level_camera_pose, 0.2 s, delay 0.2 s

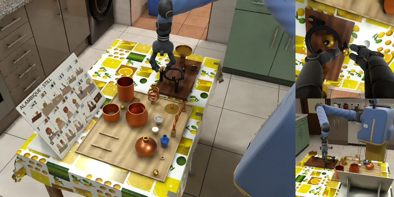R 82 935 1279, 0 100 0, -98 0 17, 27, tips 0 -25 177, 15 24 178, -15 25 178. Base. Camera 1046, 0 67 74, 100 0 0
R520734570500600500402500517027t500500500i500500500m500500500 B500500500

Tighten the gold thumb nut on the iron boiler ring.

R520734570500600500414500450028
